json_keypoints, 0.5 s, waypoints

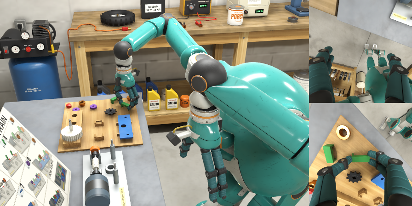R 336 -397 33, 0 0 -100, -48 88 0, 36, tips 0 -27 145, 12 25 146, -12 26 147. L 394 266 228, 0 0 -100, 0 -100 0, 126, tips 0 75 145, 12 -74 147, -12 -74 147. Base. Camera 716 741 742, -35 -79 -51, -91 41 -1
{"right": {"points": [336.8, -397.2, 152.7, 349.7, -421.9, 32.7, 323.1, -372.6, 32.7], "thumb": [0.0, -27.5, 145.0], "index": [11.5, 24.8, 146.2], "middle": [-11.5, 26.5, 146.7]}, "left": {"points": [394.2, 266.3, 348.0, 394.3, 193.2, 228.0, 394.2, 339.3, 227.9], "thumb": [0.0, 75.1, 145.4], "index": [11.5, -74.1, 146.5], "middle": [-11.5, -74.1, 146.5]}, "base": [0.0, 0.0, 0.000]}

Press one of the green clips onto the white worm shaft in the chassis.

{"right": {"points": [362.4, -357.2, 206.9, 367.4, -374.1, 86.9, 357.0, -340.3, 86.9], "thumb": [0.0, -11.5, 140.0], "index": [11.5, 16.8, 144.3], "middle": [-11.5, 9.1, 141.4]}}
